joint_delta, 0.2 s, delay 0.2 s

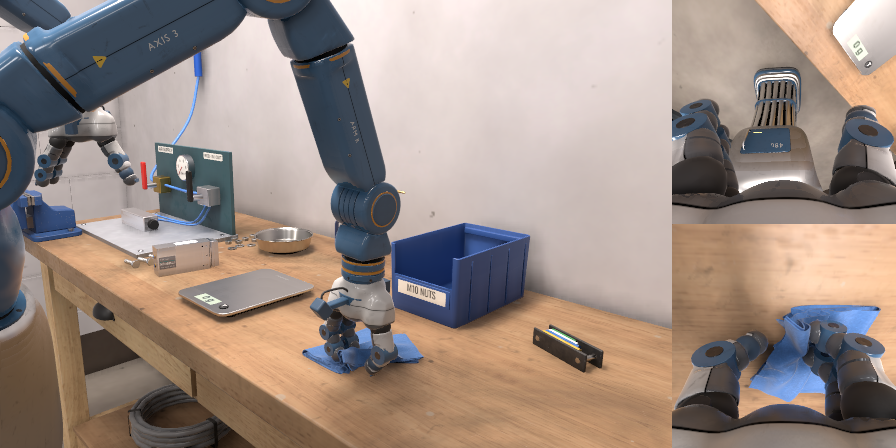R joints 61 35 -1 106 -16 23 -90, 250 -545 27, 4 3 -100, 73 68 5, 35, tips 0 -27 116, 15 29 117, -15 30 117. L joints -50 45 -22 91 -2 58 123, 440 -81 256, 0 0 -100, 0 -100 0, 115, tips 0 72 116, 15 -71 117, -15 -71 117. Torso joints 288. Camera -481 -541 385, 97 4 -23, 4 -100 0

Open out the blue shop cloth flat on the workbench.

R480485490518496500517492t500503499i500495500m500494500 L500500500499500501500500
